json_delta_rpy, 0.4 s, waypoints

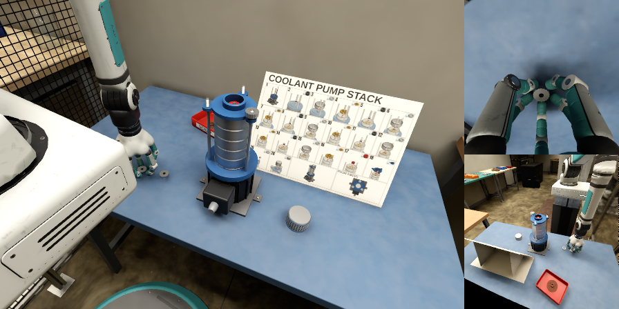R 382 183 16, 0 0 -100, 95 32 0, 31, tips 0 -23 146, 23 -7 146, 14 19 146, -14 19 146, -23 -8 146. Base. Camera 34 -304 584, 66 33 -68, 48 -88 3

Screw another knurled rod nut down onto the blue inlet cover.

{"arm": {"position": {"x": -0.1, "y": 0.0, "z": -0.4}, "grip": 0.06, "thumb": {"thumb_x": 0.0, "thumb_y": 4.0, "thumb_z": 0.0}, "index": {"index_x": -6.0, "index_y": 1.5, "index_z": 0.0}, "middle": {"middle_x": -3.5, "middle_y": -5.4, "middle_z": 0.0}, "ring": {"ring_x": 4.4, "ring_y": -5.9, "ring_z": 0.1}, "little": {"little_x": 6.9, "little_y": 2.0, "little_z": 0.1}}, "base": {"forward": -0.1, "left": -0.2, "turn_left": 0.0}}
